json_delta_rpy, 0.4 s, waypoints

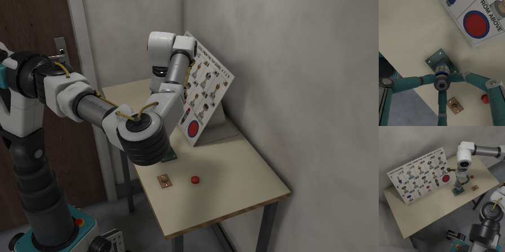R 266 -415 127, -1 1 -100, -24 -97 -1, 22, tips 0 -18 199, 16 8 199, -14 10 199. Base. Camera -523 -985 875, 68 40 -61, 51 -86 0

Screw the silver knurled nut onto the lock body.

{"arm": {"position": {"x": 0.1, "y": 0.1, "z": -1.3}, "rotation": {"roll": 0.0, "pitch": 0.1, "yaw": -21.1}, "grip": 0.04, "thumb": {"thumb_x": -1.0, "thumb_y": 12.5, "thumb_z": -4.0}, "index": {"index_x": -15.6, "index_y": -7.3, "index_z": -5.6}, "middle": {"middle_x": 15.5, "middle_y": -12.6, "middle_z": -6.6}}, "base": {"forward": 0.2, "left": 0.0, "turn_left": 0.0}}
